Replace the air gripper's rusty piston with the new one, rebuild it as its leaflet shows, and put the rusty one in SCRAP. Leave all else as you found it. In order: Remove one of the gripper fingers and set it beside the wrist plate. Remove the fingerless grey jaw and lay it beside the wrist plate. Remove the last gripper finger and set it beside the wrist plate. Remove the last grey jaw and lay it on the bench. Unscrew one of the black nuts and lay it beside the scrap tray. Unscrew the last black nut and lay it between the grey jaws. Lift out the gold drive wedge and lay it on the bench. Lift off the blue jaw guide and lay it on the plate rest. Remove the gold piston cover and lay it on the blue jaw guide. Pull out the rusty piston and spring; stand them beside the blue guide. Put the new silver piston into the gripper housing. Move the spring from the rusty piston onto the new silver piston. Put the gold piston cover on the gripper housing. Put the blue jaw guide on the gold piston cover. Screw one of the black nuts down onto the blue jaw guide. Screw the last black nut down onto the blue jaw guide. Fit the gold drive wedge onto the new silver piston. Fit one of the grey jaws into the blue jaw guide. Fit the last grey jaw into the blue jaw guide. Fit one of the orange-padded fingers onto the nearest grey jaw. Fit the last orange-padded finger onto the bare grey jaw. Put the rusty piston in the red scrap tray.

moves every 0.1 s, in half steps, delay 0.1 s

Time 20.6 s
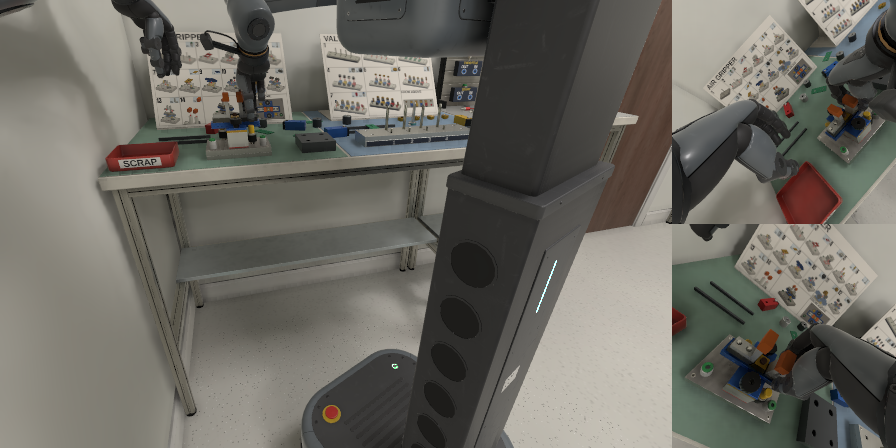C528 R450539464500600500473500596014t517531624i525560624m506562626r487540566e531468484 L411513448500600500501500400036t517479624i526427625m506427625r487460567e425484337

Rt502524492i499489497
Rm500489495r500500497
R500506500r500500497
Rr500500497 L498500501
R501496502t503519494i499491497r500500497
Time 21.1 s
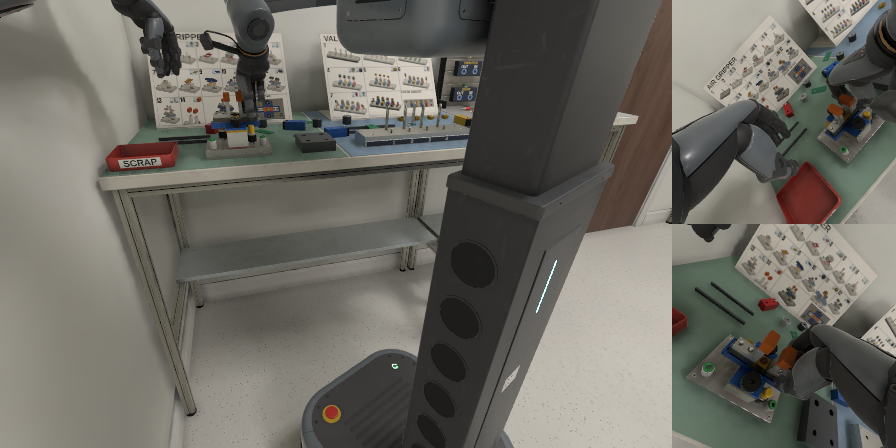C528 R450539464500600500472500596007t516535623i524558625m506559625r487540562e530468484 L411513448500600500501500400036t517479624i526427625m506427625r487460567e425484337

R501484502t503517494i499492497m500490496r500500497
R501470502t503516495m500491496
R500462500t502515495i499493497r500501498
R503464501t502510497i500496498m500493497r500501498
R505474507t499492502i500503501m500505502r500499508
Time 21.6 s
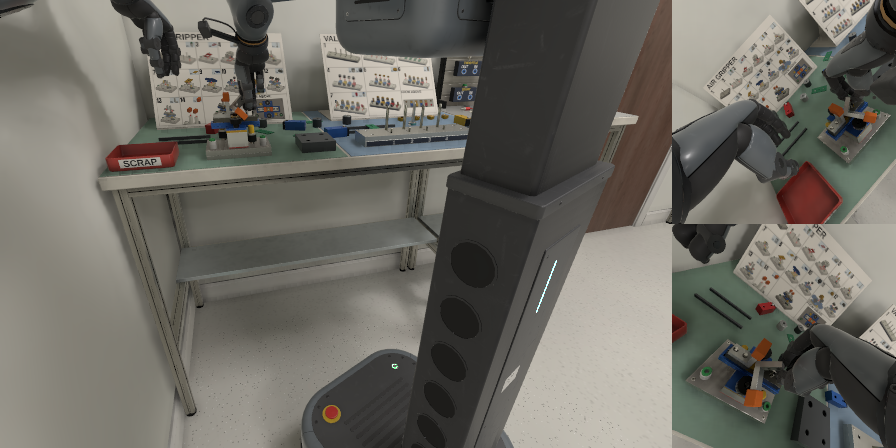C528 R450532464500600500472500596000t517544621i524554623m506552622r487541558e531464485 L411513448500600500501500400036t517479624i526427625m506427625r487460567e425484337

R508490520r500499509
R515510537t500493502i500502501 L501500502
R523528555e539514525
R527542565t500499501
R528558567
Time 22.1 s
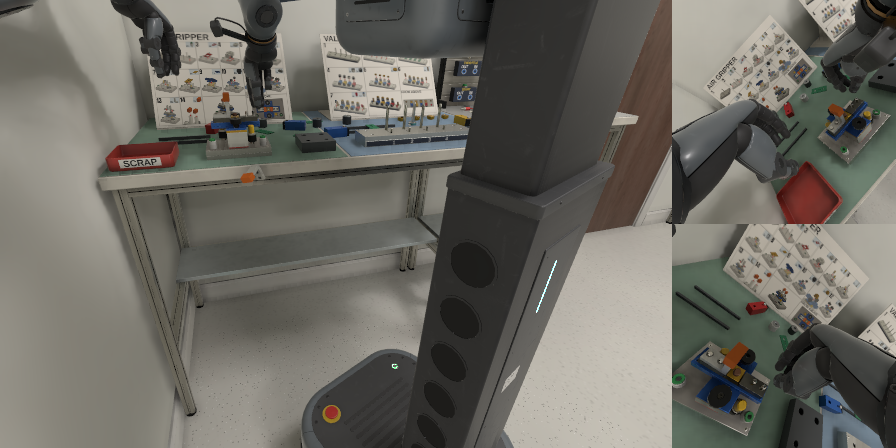C528 R454535473500600500472500596004t517536623i524557624m506557624r487540567e536465489 L411513448500600500501500400036t517479624i526427625m506427625r487460567e425484337

R525570561
R521570552
R518560542501498502500
R510546524 L499500498
R505536513
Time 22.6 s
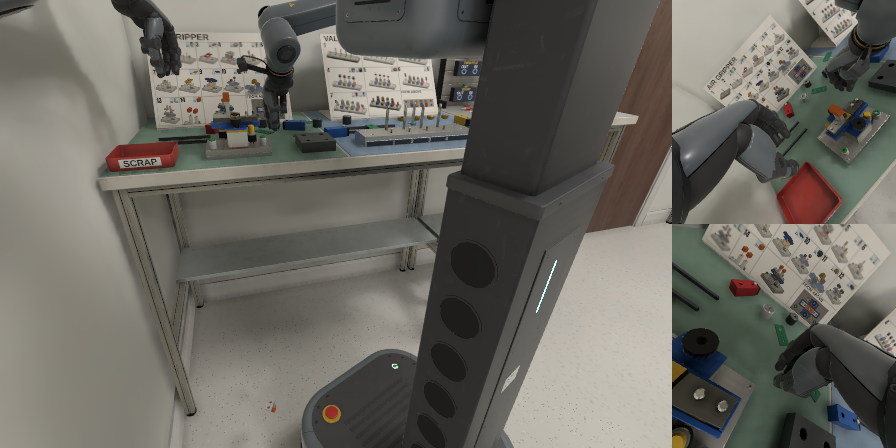C528 R460553488500600500471500596004t517536624i524557624m506557624r487540567e545472493 L411513448500600500501500400036t517479624i526427625m506427625r487460567e425484337

R502526504
R500518500
R500508500
R500502500
hold
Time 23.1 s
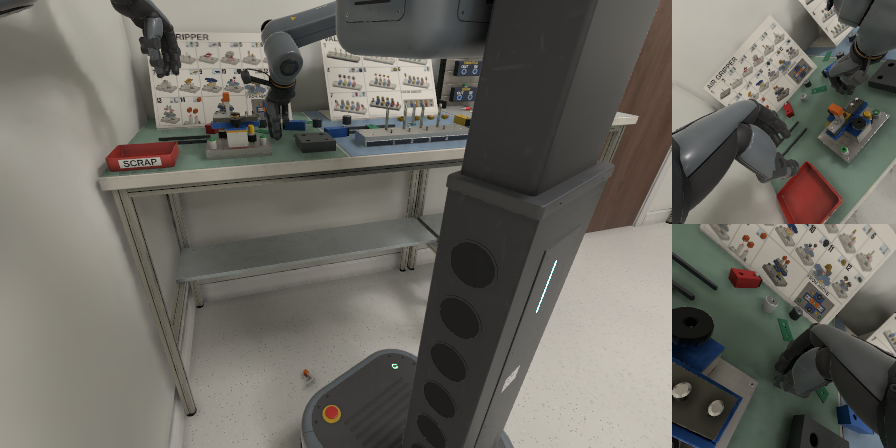C528 R460557488499600500471500596004t517536624i524557624m506557624r487540567e545474492 L411513448500600500501500400036t517479624i526427625m506427625r487460567e425484337

R502500499
hold
hold
R500488500
R500472500t500497500i500503500m500503500
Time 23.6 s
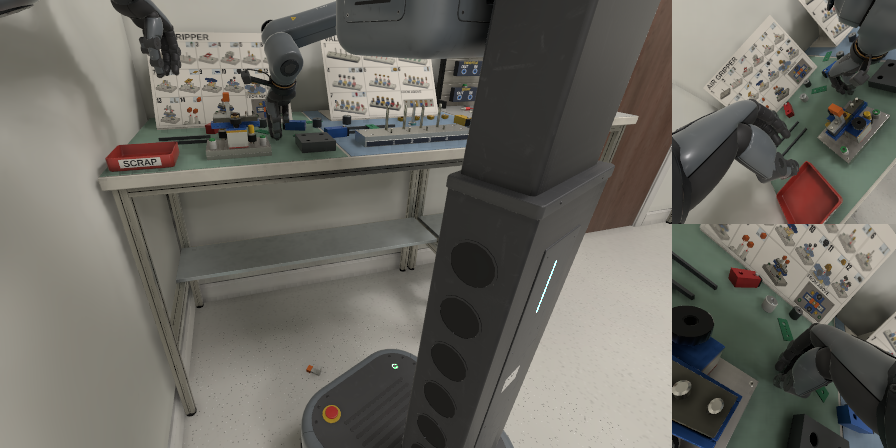C528 R460556488499600500472500596004t517536624i524557624m506557624r487540567e545473492 L411513448500600500501500400036t517479624i526427625m506427625r487460567e425484337

R504458498t500492500i501509500m500509500
R512450497500502500500t500486500i501514500m500514500
R528446490500506500500t500487500i501513500m500513500
R550446484499510498500
R571440477499514498500e545472520 L503500501
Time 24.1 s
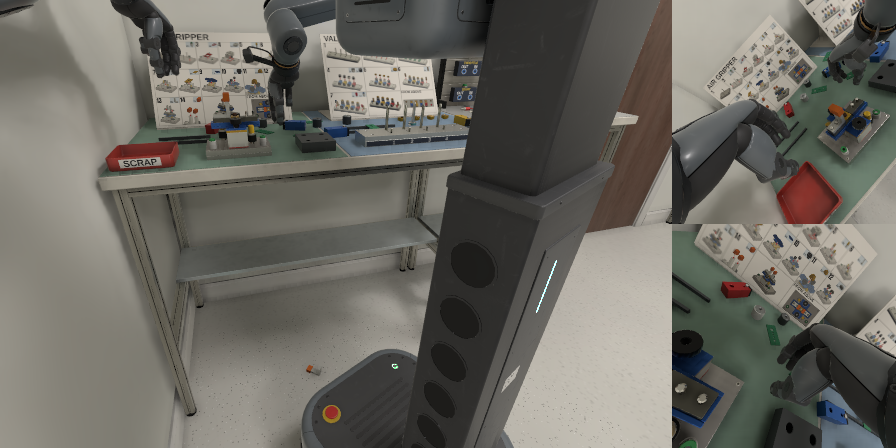C528 R466543486499600500475500597034t517522624i526572624m506572624r487540567e550466496 L411513448500600500501500400036t517479624i526427625m506427625r487460567e425484337

R582430473500516500500e551468520
R589428470499516498500e553466517
R589426470499516498500
R584432472499516498500
R573438476501514497500
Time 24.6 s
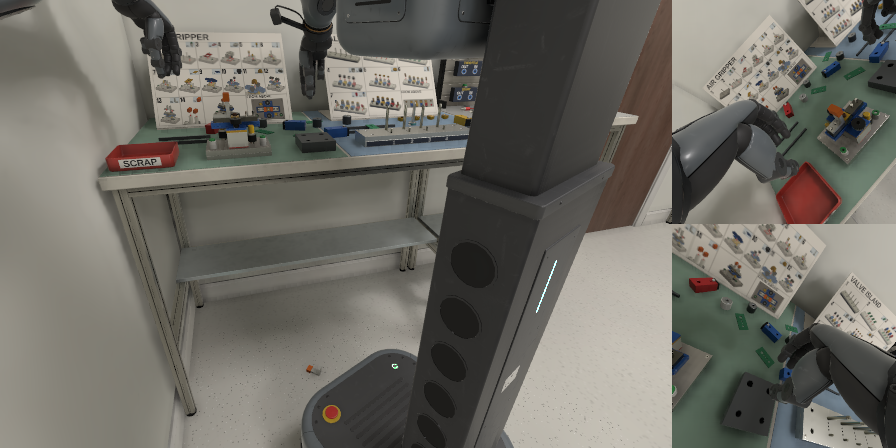C528 R488524478499600500490500599036t517521624i526573624m506573624r487540567e565457500 L411513448500600500501500400036t517479624i526427625m506427625r487460567e425484337

R561450479501512497500
R547460483499510498500e522468502 L499500498
R532472489499506498500e515466500
R518484492499504498500e503472497
R509492496
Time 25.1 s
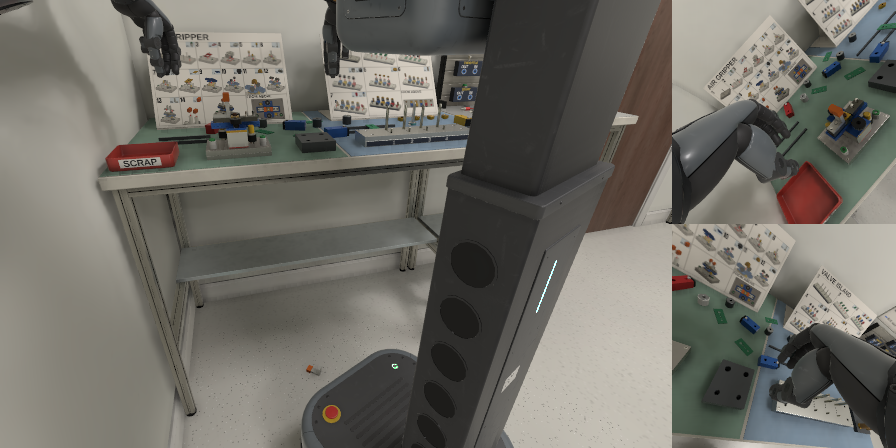C528 R500515474499600500497499600036t517521624i526573624m506573624r487540567e570449500 L411513448500600500501500400036t517479624i526427625m506427625r487460567e425484337

hold
hold
hold
hold
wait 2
R512500504500508500500 L504498498500508500500
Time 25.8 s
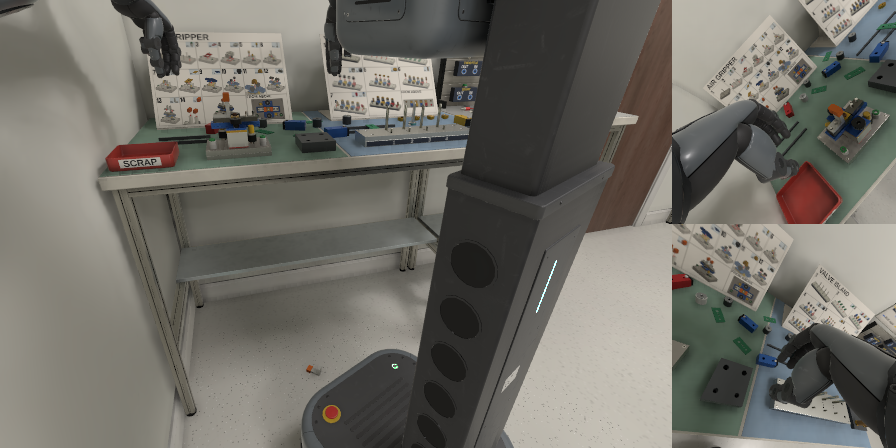C528 R500514474500600500497500600036t517521624i526573624m506573624r487540567e570448500 L411513448500600500501500400036t517479624i526427625m506427625r487460567e425484337

R527498508500516500500e515488500 L508496494500518500500
R550496516500528500500e524466495 L514494488500532500500
R570494523500540500500e541456494 L520492481500546500500
R592492529499552498500e565478495 L525490477500560500500
R607490534499562498500e584498493 L529486475501570497500
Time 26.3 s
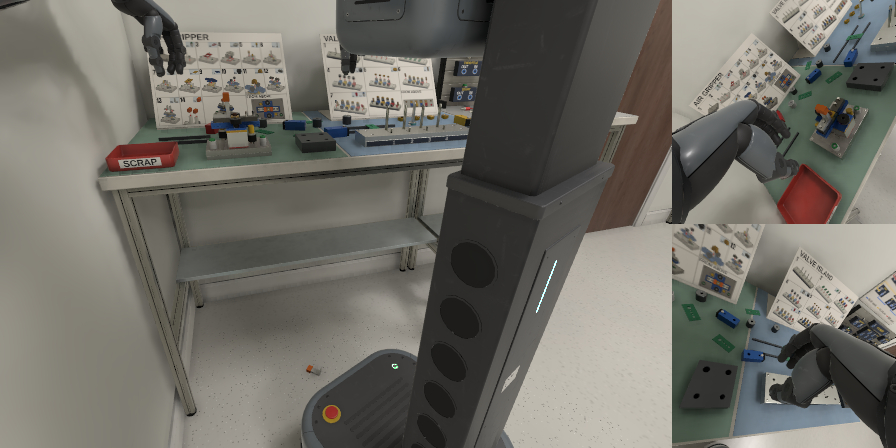C528 R512513477499600500522500598036t517521624i526573624m506573624r487540567e580442499 L414512444499600500473500404036t517479624i526427625m506427625r487460567e424482337

R615492537499566498500e596498486 L532486474499576498500
R617492538499568498500 L534486473500578500500
R617490538499570498500 L534486473499576498500
R615490537499568498500 L532486472499576498500
R615490537499568498500 L531488470499576498500
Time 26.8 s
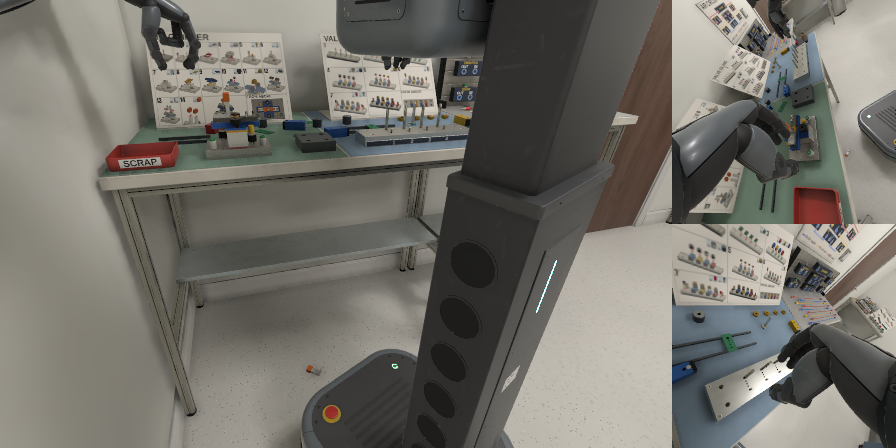C528 R543511486499600500574501567036t517521624i526573624m506573624r487540567e608440490 L423508437500600501418500443036t517479624i526427625m506427625r487460567e423482344

R617490536501568497500 L532488472499576498500
R616490539501568497500 L532486472498576501500e484464530
R613490538499566498500 L532486472498576501500e480434519
R604492533499560498500 L529488475498568501500e483432516
R594492528500554500500 L525490477499562498500e487438516
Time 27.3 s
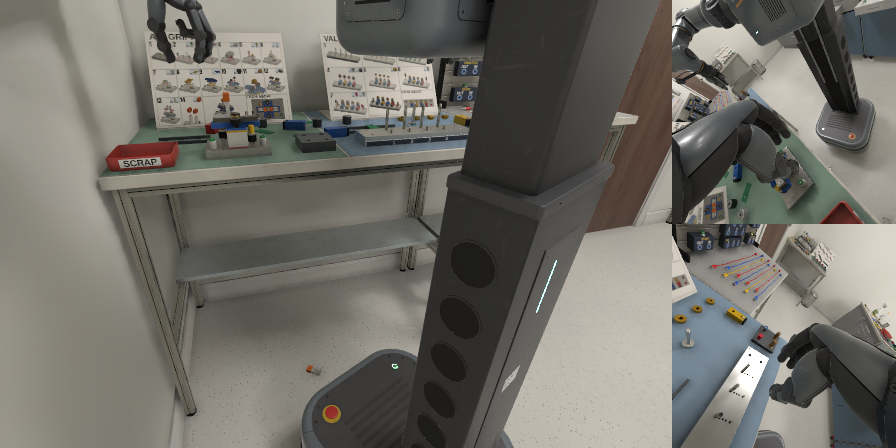C528 R571508495500600500599501517036t517521624i526573624m506573624r487540567e627436474 L430505430500600501400500503036t517479624i526427625m506427625r487460567e420475350

R575494525500544500500 L519492479499552498500e492454512
R560494519499534498500 L515492483500540500500e496470510
R540496514501524497500 L511496489498528501500e497478508
R525498509501516497500 L508498492498518501500e498484505
hold
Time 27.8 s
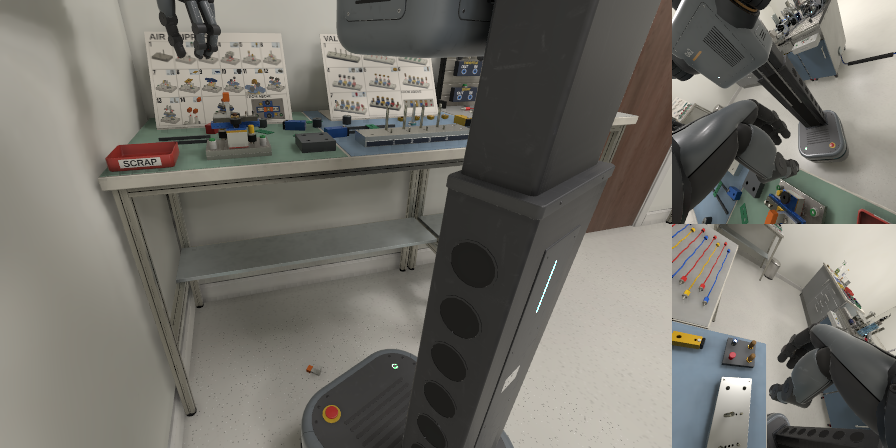C528 R590507500500600500598500478036t517521624i526573624m506573624r487540567e635433461 L435503425500600500411500546036t517479624i526427625m506427625r487460567e418464353

R503500501500502500500
R502500499
hold
hold
hold
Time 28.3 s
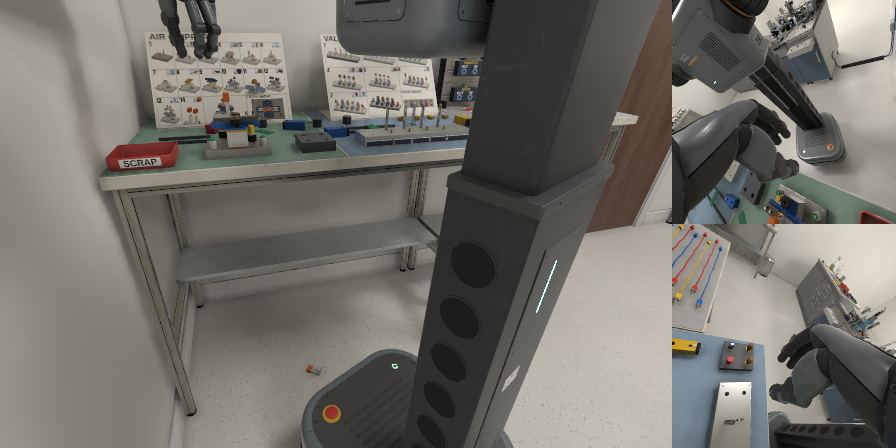C528 R591507501500600500597500476036t517521624i526573624m506573624r487540567e635433461 L436503425500600500412500548036t517479624i526427625m506427625r487460567e418463353

hold
L501502497500494500500
L501506493500484500500
L502514484500468500500
R499498498 L503520475500456500500
L502526469500442500500
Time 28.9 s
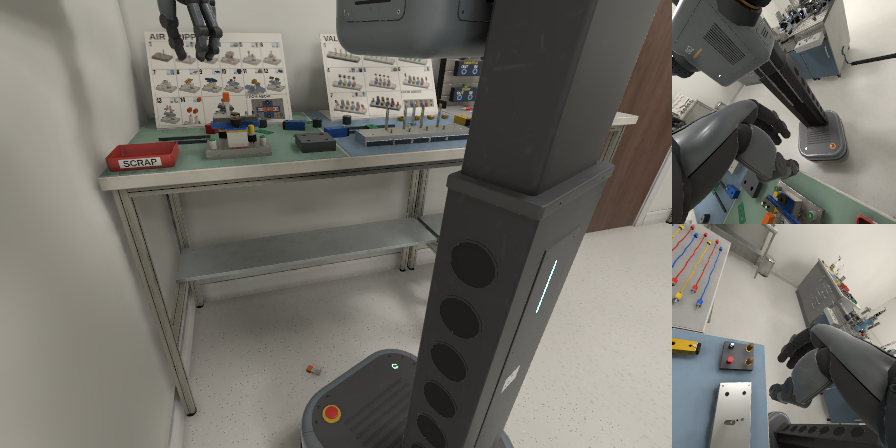C528 R591507501500600500597500476036t517521624i526573624m506573624r487540567e635433461 L436505423500600500405500532036t517479624i526427625m506427625r487460567e419462345

L503530464500432500500
R500500500 L504532462500426500500
L506530463502426499500
L507532465502428499500
L504532464500426500500
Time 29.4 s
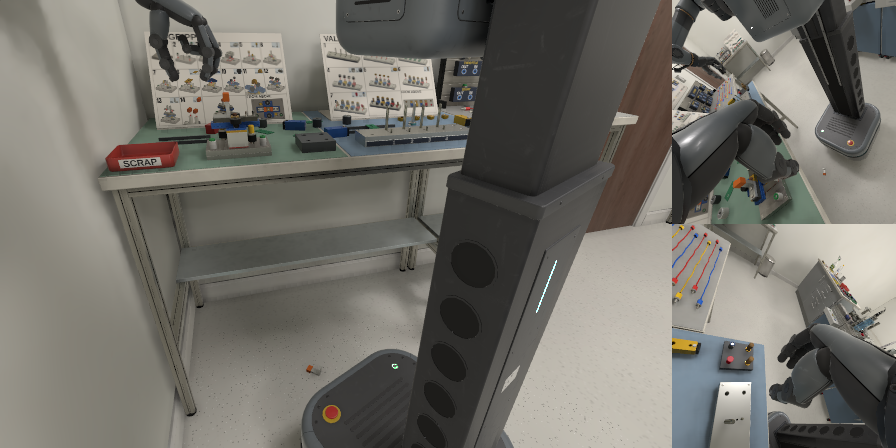C528 R591507500500600500597500476036t517521624i526573624m506573624r487540567e635433461 L437513413500600500405500469036t517479624i526427625m506427625r487460567e428446322

L504532464500426500500
L504532464500428500500
L503530466500434500500
L502526469500440500500e550440490
L503522475500450500500e540450498
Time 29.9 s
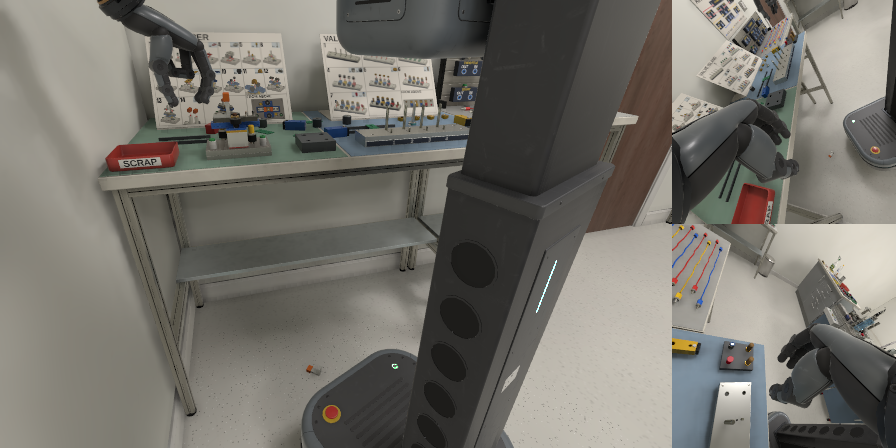C528 R591507500500600500597500476036t517521624i526573624m506573624r487540567e635433461 L438522404500600500443500418036t517479624i526427625m506427625r487460567e444424316

L501516480501462502500e531444524
L501512487500474500500e519448535
L501508493500484500500e510466530
L501504497500492500500
hold
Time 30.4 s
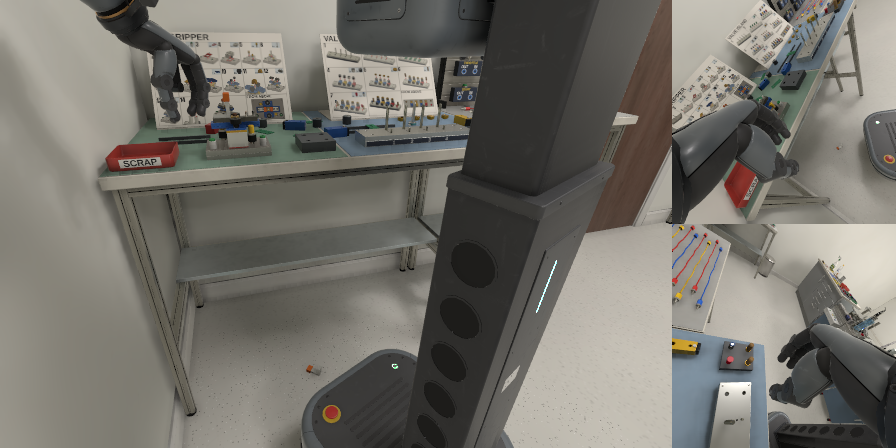C528 R591507501500600500597500476036t517521624i526573624m506573624r487540567e635433461 L438525400500600500468500405036t517479624i526427625m506427625r487460567e449413322

hold
hold
hold
hold
hold
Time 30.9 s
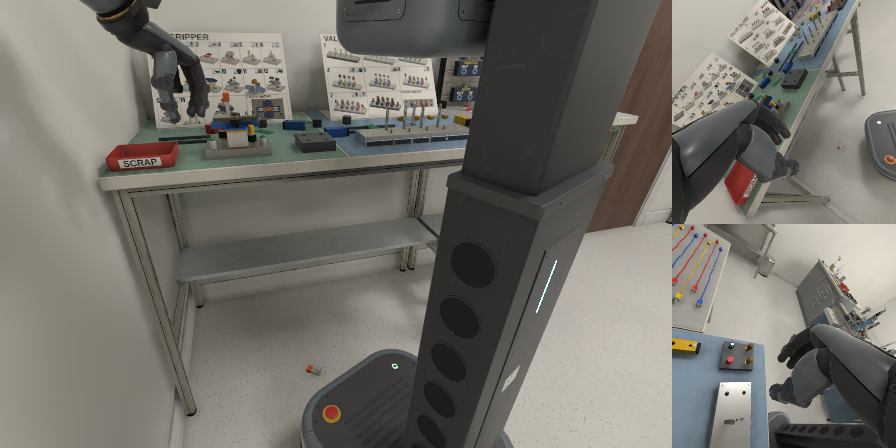C528 R591507501500600500597500476036t517521624i526573624m506573624r487540567e635433461 L438525400500600500468500405036t517479624i526427625m506427625r487460567e449413321

hold
hold
B496500492
B488500478
B480501460
R510498494 L506496498 B473501445
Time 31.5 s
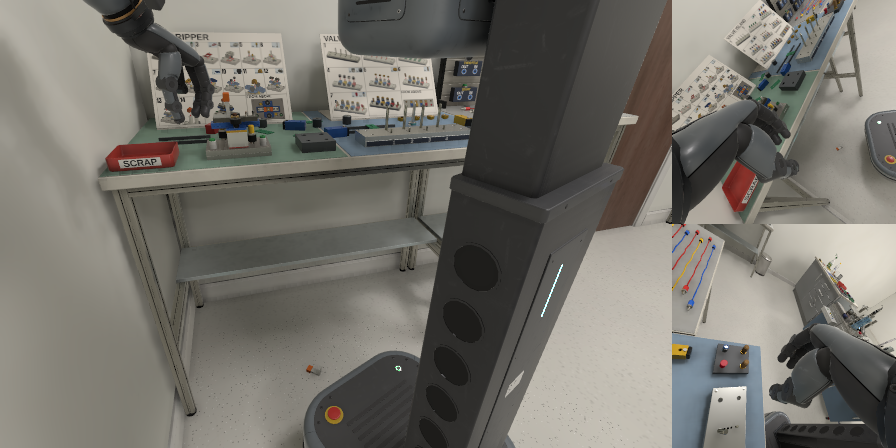C528 R600507495501600500596499471036t517521624i526573624m506573624r487540567e642433452 L441526403501600500463500407036t517479624i526427625m506427625r487460567e449413324

L507496497 B468502435
B465502430
R499500498 L500500500 B464503428
B465502432
B468502439
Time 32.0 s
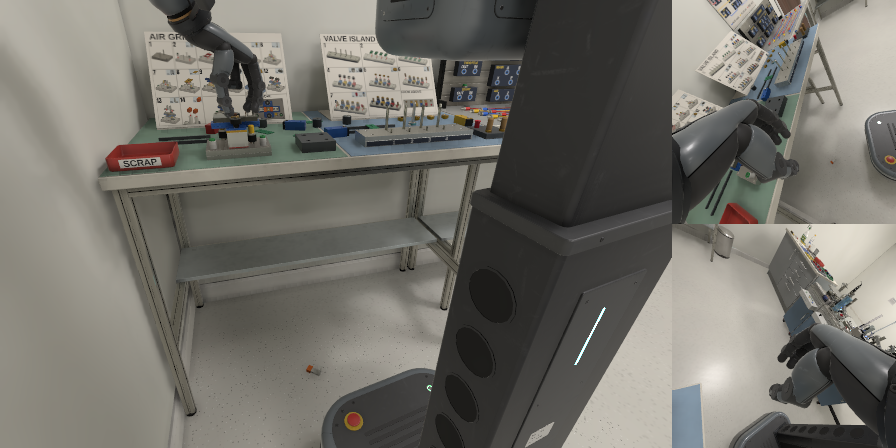C528 R639507461500600500585500447036t517521624i526573624m506573624r487540567e668433409 L462525413500600500441500420036t517479624i526427625m506427625r487460567e448413335

B473501450
L497502499 B481501463
R495500504 B488501478
R494500507
R494500507 L495502504
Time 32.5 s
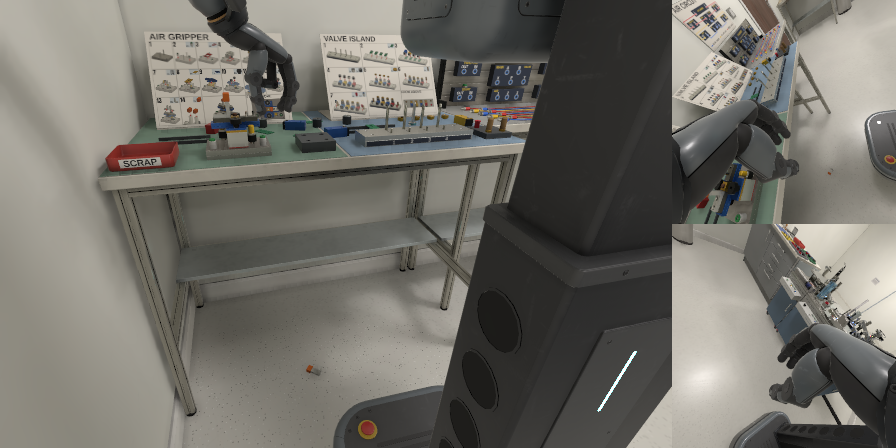C528 R654507441500600500578500438036t517521624i526573624m506573624r487540567e677433387 L473525415500600500431500427036t517479624i526427625m506427625r487460567e449413340

hold
hold
hold
hold
hold
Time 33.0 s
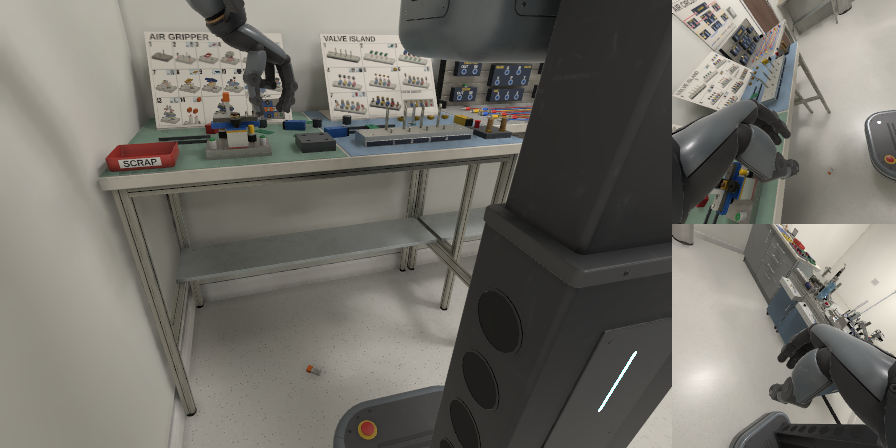C528 R653507442500600500578500438036t517521624i526573624m506573624r487540567e676433388 L472525415500600500432500427036t517479624i526427625m506427625r487460567e449413339

hold
B500500500
R500502500 L500502500
R502508499e500508500 L500508500e500508500
R500516500e500518500 L500516500e502518499
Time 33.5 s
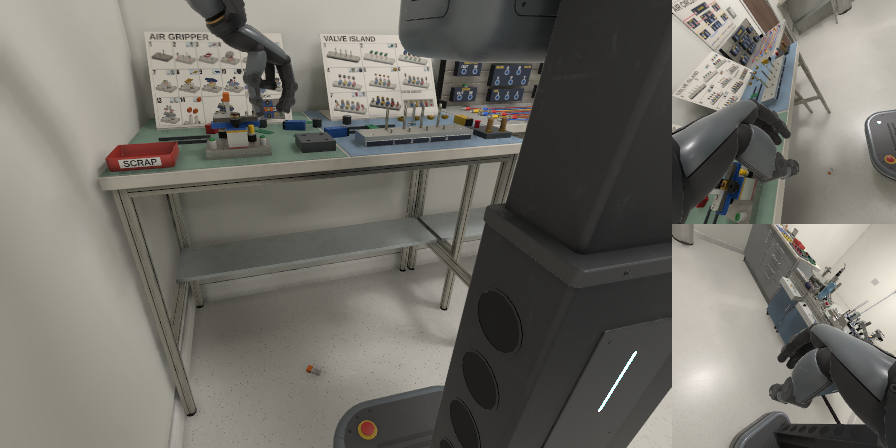C528 R653507442500600500578500438036t517521624i526573624m506573624r487540567e676433388 L472526415500600500432500427036t517479624i526427625m506427625r487460567e449414339

R500524500e500526500 L500524500e502526499
R500530500e500532500 L500530500e502530499
R500538500e500538500 L500538500e500538500
R499544498e500542500 L500544500e498544501
R500550500e501544502 L500550500e494548502
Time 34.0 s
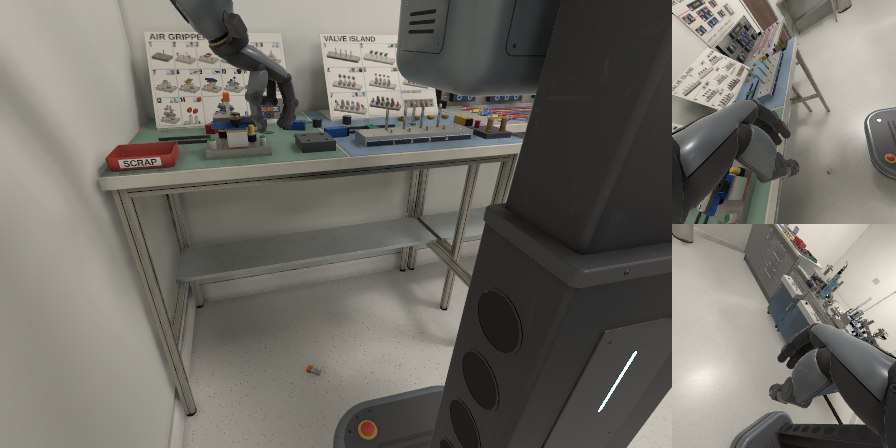C528 R653517442500600500578500438036t517521624i526573624m506573624r487540567e676442388 L472535415500600500432500427036t517479624i526427625m506427625r487460567e449423339

R500552500e500544504 L500552500e493548505
R500546500e501542502 L500546500e497544503
R500540500e500540500 L500540500e500540500
R500538500e500540500 L499538498e502538499
R500540500e500540500 L501540497e500540500
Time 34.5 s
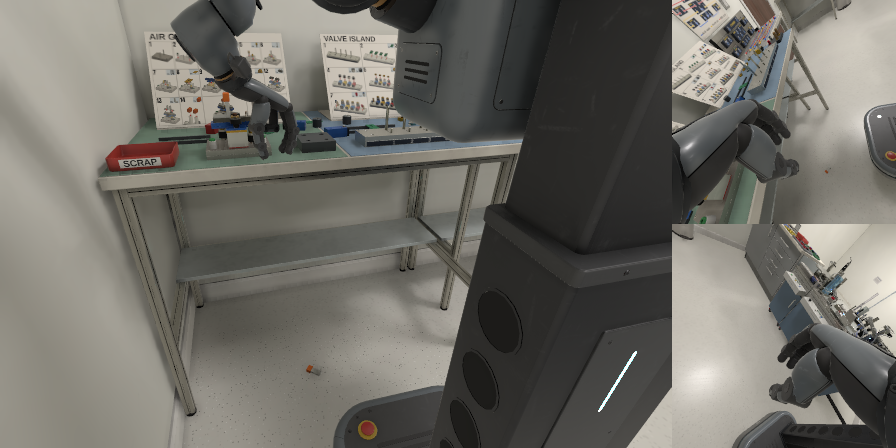C528 R653529442500600500578500438036t517521624i526573624m506573624r487540567e676454389 L472548415500600500432500427036t517479624i526427625m506427625r487460567e448435340

R500540500e500540500 L500540500e500540500
R500540500e500540500 L501540502e501540502
R500540500e500540500 L500540500e502540499
R500542500e500540500 L500542500e500542500
R500542500e500542500 L500542500e500542500
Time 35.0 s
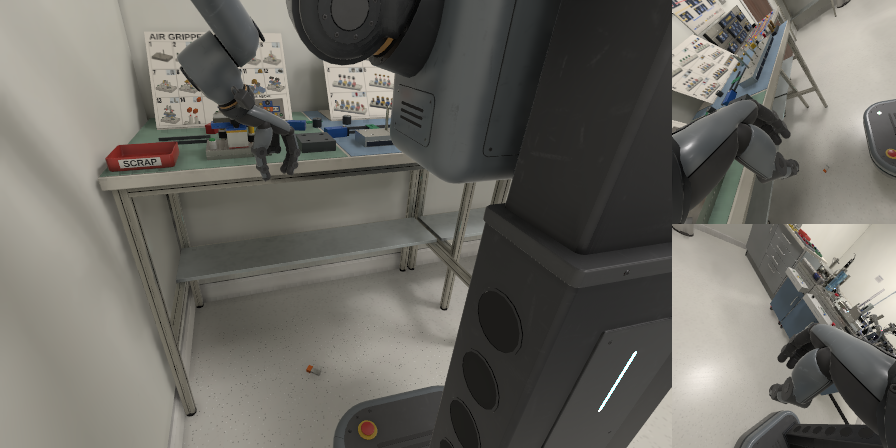C528 R653540442500600500578500438036t517521624i526573624m506573624r487540567e676464389 L472559415500600500432500427036t517479624i526427625m506427625r487460567e448446340

R498538501e500542500 L500540500e502540499
R500540500e500542500 L500542500e500542500
R500542500e500542500 L500542500e500542500
R500544500e500544500 L500544500e500544500
R500542500e500544500 L500542500e502542499
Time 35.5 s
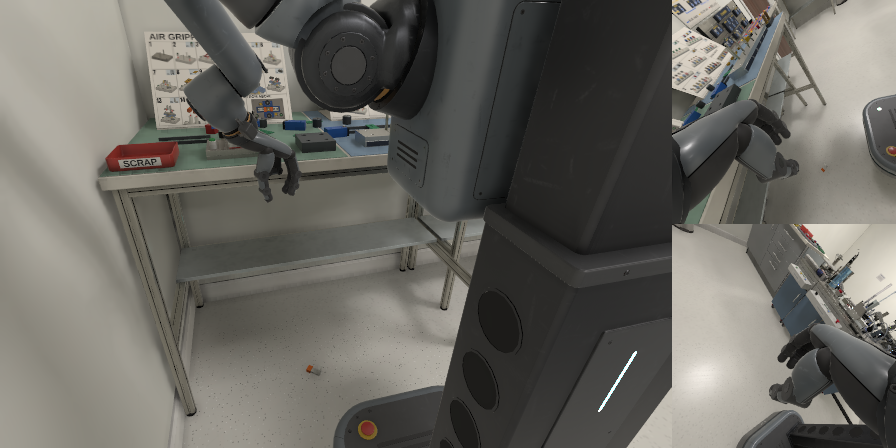C528 R653550442500600500578500438036t517521624i526573624m506573624r487540567e676474389 L472569415500600500432500427036t517479624i526427625m506427625r487460567e448455340

R500544500e500544500 L500544500e500544500
R500542500e500544500 L500540500e501542497
R500542500e500542500 L500542500e499542498
R499540498e499542498 L499542498e500542500
R499542498e500542500 L500542500e500542500
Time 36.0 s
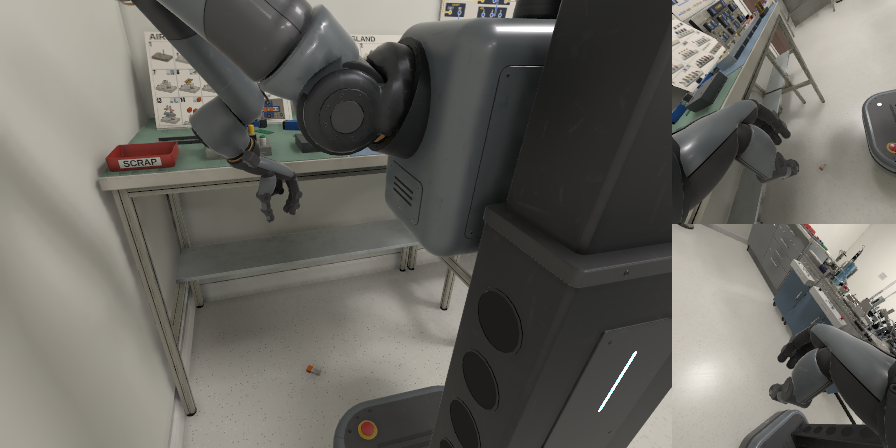C528 R653563442500600500578500438036t517521624i526573624m506573624r487540567e676488389 L472582415500600500432500427036t517479624i526427625m506427625r487460567e448469340

R500542500e500542500 L500542500e500542500
R500544500e500542500 L500542500e500542500
R500542500e500542500 L500540500e502540499
R500542500e500542500 L500542500e500542500
R500540500e500542500 L500540500e500542500
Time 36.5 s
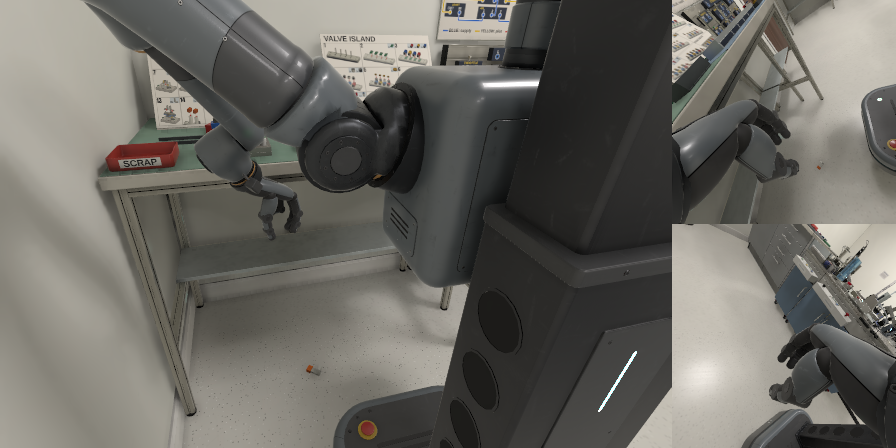C528 R653575442500600500578500438036t517521624i526573624m506573624r487540567e676499389 L472593415500600500432500427036t517479624i526427625m506427625r487460567e448480340

R500540500e500542500 L500540500e500540500
R500538500e500540500 L500540500e502540499
R500542500e500542500 L500542500e500542500
R500542500e500542500 L500542500e500542500
R500540500e500542500 L500540500e500540500
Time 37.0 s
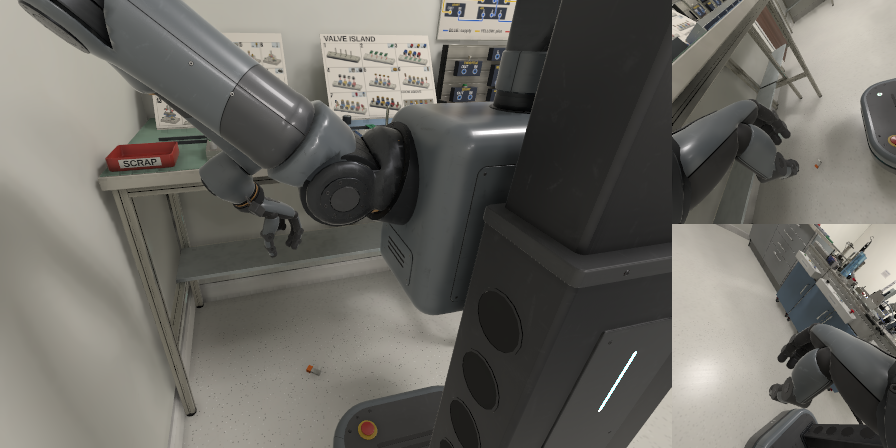C528 R653585442500600500578500438036t517521624i526573624m506573624r487540567e676510389 L472604415500600500432500427036t517479624i526427625m506427625r487460567e448491340

R500536500e499540498 L500536500e504538498
R500530500e500540496 L500530500e508534494
R502522499e500532496 L500522500e507528495
R500514500e501518497 L500514500e501516497
hold
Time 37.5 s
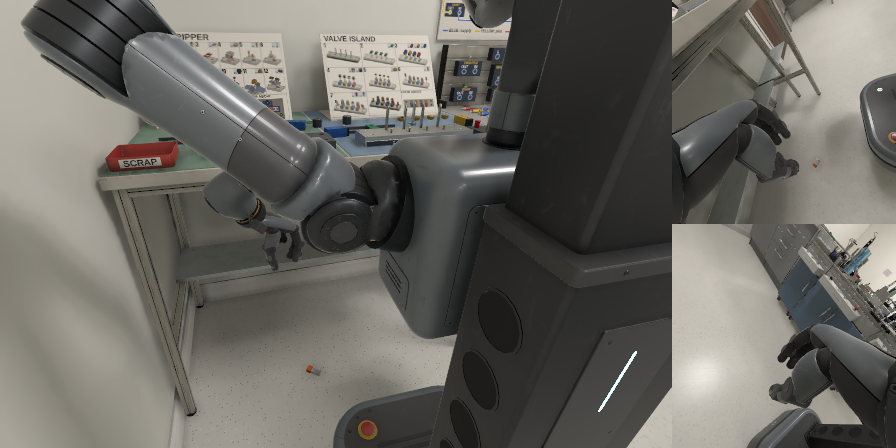C528 R653592442500600500578500438036t517521624i526573624m506573624r487540567e676518388 L472611415500600500432500427036t517479624i526427625m506427625r487460567e449499339

hold
hold
hold
R500502500 L500502500
R500506500 L500506500
R500514500e500514500 L500514500e500514500
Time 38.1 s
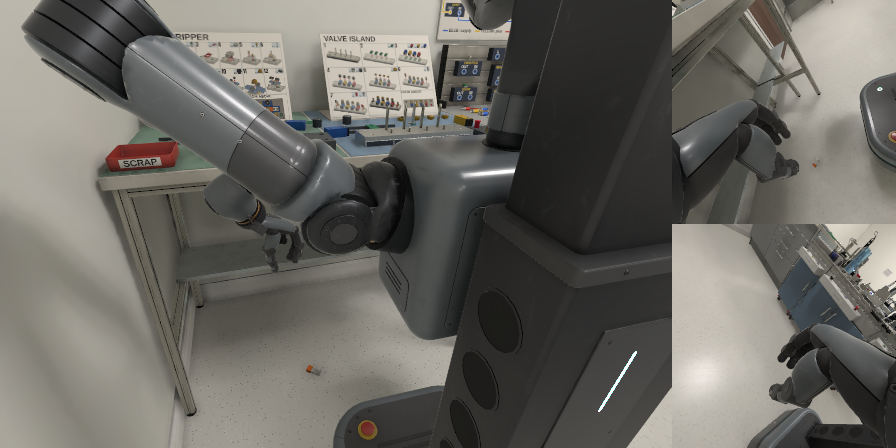C528 R653593442500600500578500438036t517521624i526573624m506573624r487540567e676519388 L472612415500600500432500427036t517479624i526427625m506427625r487460567e449500339

R500522500e499524498 L500522500e502522499
R500526500e501530497 L500528500e503530497
R502532499e499534498 L500532500e501534497
R501542497e500542500 L502540499e500540500
R500548500e501542502 L500546500e497544503
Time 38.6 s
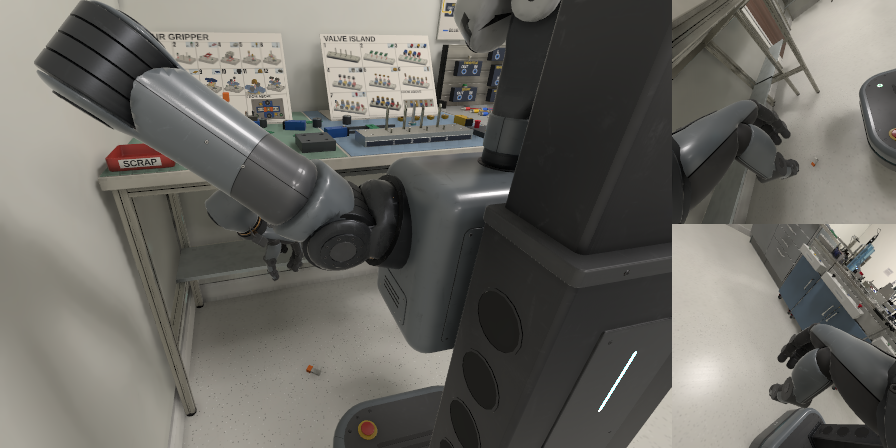C528 R653602442500600500578500438036t517521624i526573624m506573624r487540567e676528388 L472620415500600500432500427036t517479624i526427625m506427625r487460567e449508339

R498552501e500542504 L500554500e492548506
R500550500e500542504 L500552500e493548505
R500544500e500542500 L500544500e498542501
R500540500e500540500 L500538500e502538499
R500540500e500540500 L500540500e502540499
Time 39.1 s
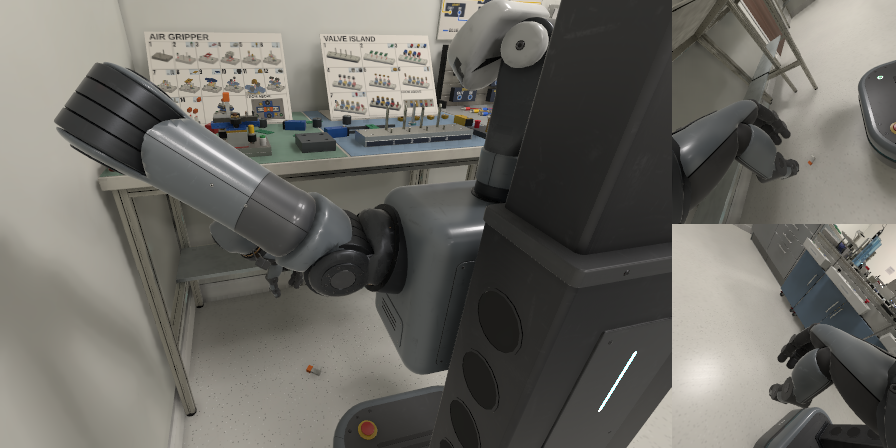C528 R653614442500600500578500438036t517521624i526573624m506573624r487540567e676539389 L472633415500600500432500427036t517479624i526427625m506427625r487460567e448520340

R500542500e500542500 L500542500e500542500
R500542500e500542500 L500542500e500542500
R500540500e500542500 L500540500e502540499
R500542500e500544500 L500542500e500542500
R500540500e500542500 L500540500e500542500
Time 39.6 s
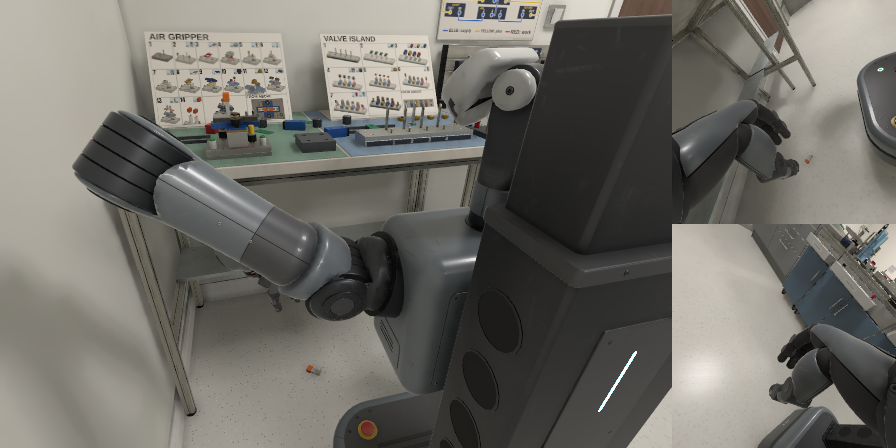C528 R653626442500600500578500438036t517521624i526573624m506573624r487540567e676550389 L472644415500600500432500427036t517479624i526427625m506427625r487460567e448531340

R500540500e500540500 L499540498e500540500
R500538500e500540500 L499540498e500540500
R500538500e500540500 L500540500e500540500
R500540500e500540500 L501540502e502540499
R500544500e500542500 L500542500e500542500
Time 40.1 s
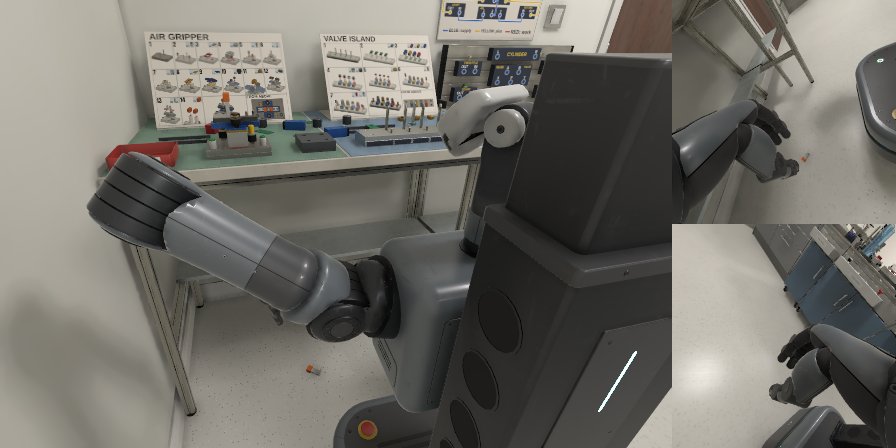C528 R653636442500600500578500438036t517521624i526573624m506573624r487540567e676561389 L472655415500600500432500427036t517479624i526427625m506427625r487460567e448542340

R500542500e500542500 L500542500e500542500
R500542500e500542500 L500544500e498542501
R499542498e500542500 L500542500e500542500
R500540500e500542500 L500538500e501540497
R500542500e500540500 L500540500e500540500
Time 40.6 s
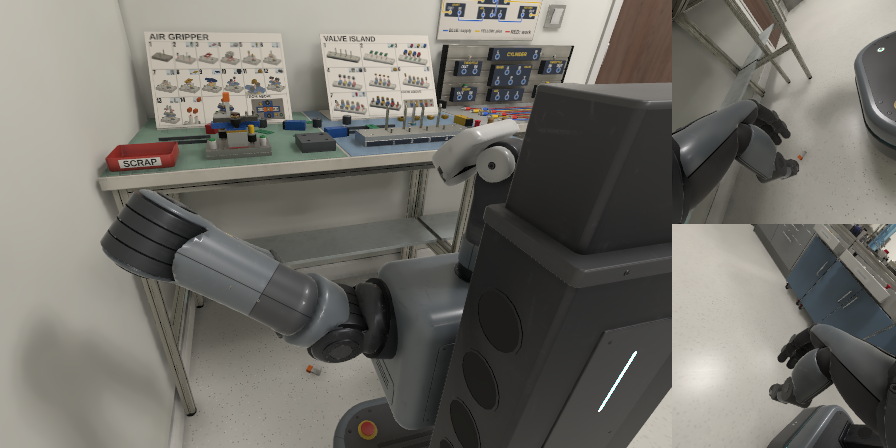C528 R653647442500600500578500438036t517521624i526573624m506573624r487540567e676570389 L472665415500600500432500427036t517479624i526427625m506427625r487460567e448551340

R500540500e500540500 L500540500e500540500
R500540500e500540500 L500542500e500542500
R500540500e500542500 L500542500e500542500
R500542500e500542500 L500540500e500540500
R500540500e500540500 L500538500e502538499
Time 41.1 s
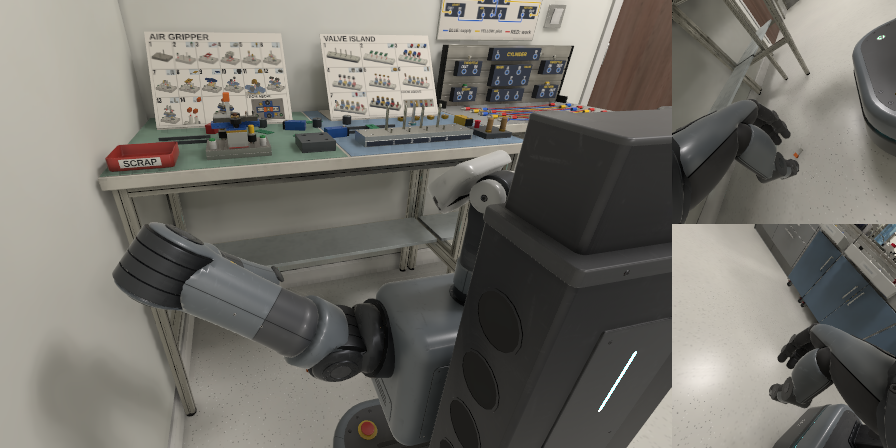C528 R653659442500600500578500438036t517521624i526573624m506573624r487540567e676583389 L472677415500600500432500427036t517479624i526427625m506427625r487460567e448565340

R500542500e500540500 L500542500e500540500
R500540500e500542500 L500542500e500542500
R500540500e500542500 L500540500e502540499
R500542500e500542500 L500542500e502542499
R500544500e500544500 L500544500e500544500
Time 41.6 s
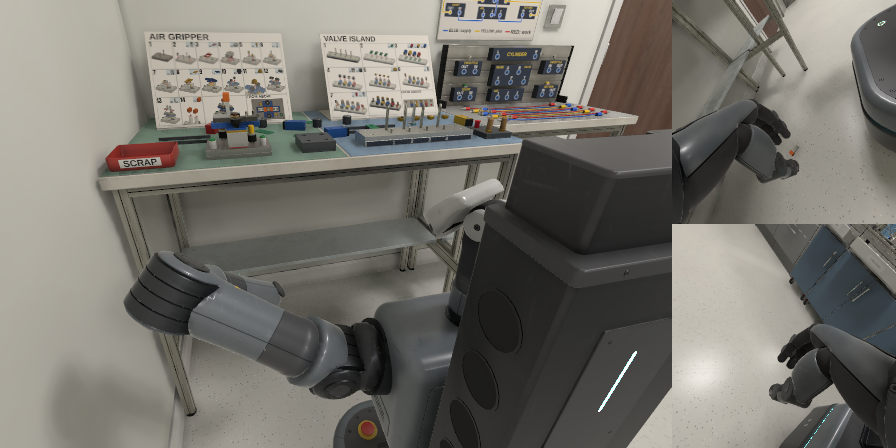C528 R653670442500600500578500438036t517521624i526573624m506573624r487540567e676594389 L472689415500600500432500427036t517479624i526427625m506427625r487460567e448576340

R500540500e499544498 L500542500e501542497
R500534500e500542496 L500534500e505538496
R499528498e500538496 L500528500e506532493
R500520500e501528497 L500520500e505524496
R500512500e500514500 L500512500e502512499
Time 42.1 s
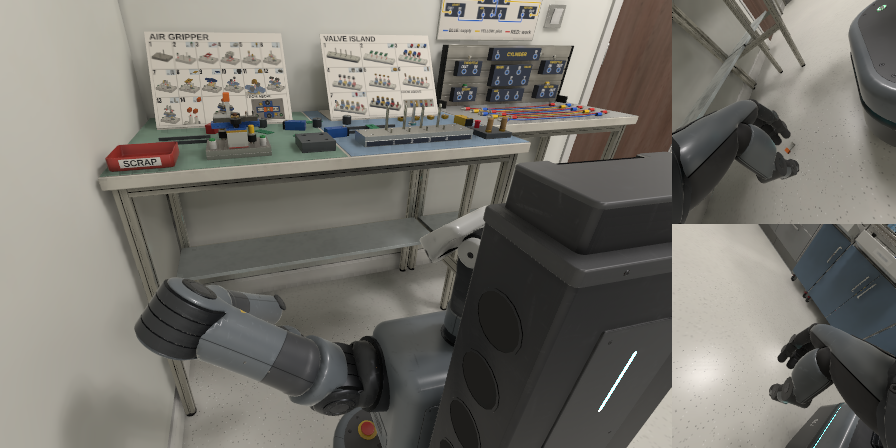C528 R653678442500600500578500438036t517521624i526573624m506573624r487540567e676605388 L472697415500600500432500427036t517479624i526427625m506427625r487460567e449585339

hold
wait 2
L500502500
L501502502
L500506506499502498500
L498508512498502496500e478524500
